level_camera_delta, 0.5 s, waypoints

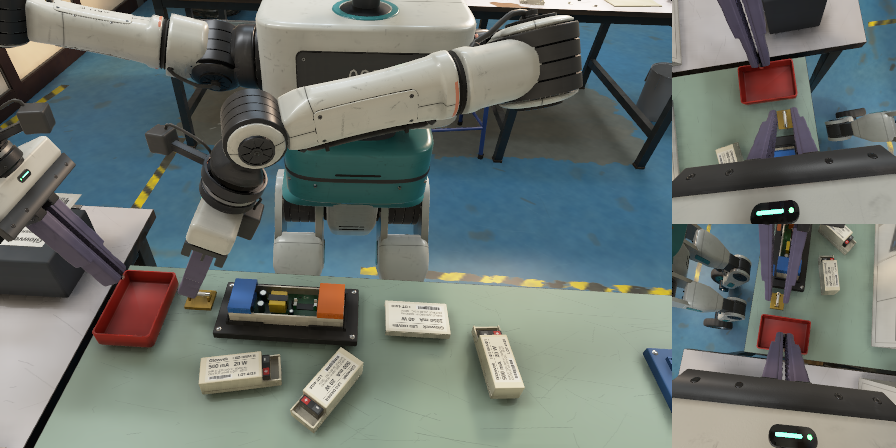R -281 439 382, 43 90 -3, -6 0 -100, 5. L -185 471 399, -42 91 3, 6 0 100, 24. Base. Camera 1341, 1 68 73, 100 -2 0

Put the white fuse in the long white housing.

R501500499500500500495 L500522500500500500492 B500500500
